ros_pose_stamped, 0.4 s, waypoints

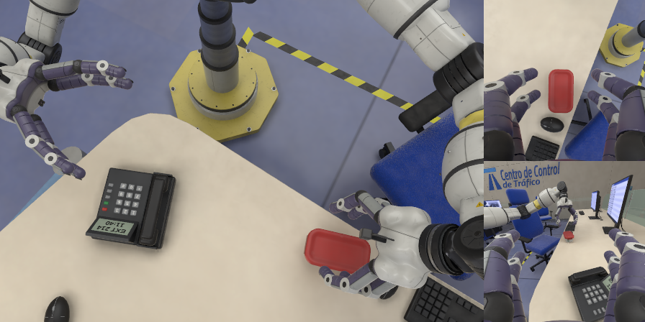R 648 -117 311, 22 97 -7, 97 -23 -5, 202, tips 29 -117 235, 29 116 235, -29 116 235, -29 -116 235. L 805 475 189, -3 -43 -90, -100 6 0, 123, tips 29 74 235, 29 -74 235, -29 -74 235, -29 74 235. Camera 896 253 1031, -28 -5 -96, -17 99 0
right_pose: {position: {x: 0.6480, y: -0.1170, z: 0.3112}, orientation: {x: -0.584, y: -0.440, z: -0.522, w: 0.440}}
right_gripper: {position: 0.2017}
right_thumb: {thumb_x: 0.0295, thumb_y: -0.1166, thumb_z: 0.2346}
right_index: {index_x: 0.0295, index_y: 0.1164, index_z: 0.2347}
right_middle: {middle_x: -0.0295, middle_y: 0.1164, middle_z: 0.2347}
right_ring: {ring_x: -0.0295, ring_y: -0.1164, ring_z: 0.2347}
left_pose: {position: {x: 0.8046, y: 0.4749, z: 0.1887}, orientation: {x: 0.670, y: -0.708, z: 0.151, w: 0.163}}
left_gripper: {position: 0.1228}
left_thumb: {thumb_x: 0.0295, thumb_y: 0.0742, thumb_z: 0.2345}
left_index: {index_x: 0.0295, index_y: -0.0742, index_z: 0.2346}
left_middle: {middle_x: -0.0295, middle_y: -0.0742, middle_z: 0.2347}
left_ring: {ring_x: -0.0295, ring_y: 0.0739, ring_z: 0.2348}

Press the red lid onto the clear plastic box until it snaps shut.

right_pose: {position: {x: 0.6481, y: -0.1166, z: 0.3113}, orientation: {x: -0.584, y: -0.440, z: -0.522, w: 0.439}}
left_pose: {position: {x: 0.7693, y: 0.4696, z: 0.2266}, orientation: {x: 0.669, y: -0.708, z: 0.153, w: 0.166}}
left_gripper: {position: 0.1233}
left_thumb: {thumb_x: 0.0295, thumb_y: 0.0745, thumb_z: 0.2345}
left_index: {index_x: 0.0295, index_y: -0.0746, index_z: 0.2346}
left_middle: {middle_x: -0.0295, middle_y: -0.0745, middle_z: 0.2348}
left_ring: {ring_x: -0.0295, ring_y: 0.0733, ring_z: 0.2349}
